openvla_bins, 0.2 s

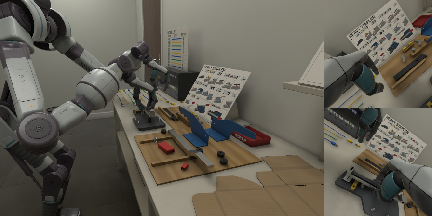R -91 -4 1068, 1 95 32, 94 -12 32, 17, tips 21 39 152, 30 76 154, 6 77 154. L -9 -121 1232, 0 95 30, -99 4 -14, 18, tips 21 -31 153, 23 -85 155, 8 -55 93. Camera 385, 0 -96 -30

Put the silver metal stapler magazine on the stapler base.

127 130 130 130 129 126 5 129 128 128 128 128 128 128 128 128 128 128 128 128 128 128 40 128 128 128 128 128 128 128 128 128
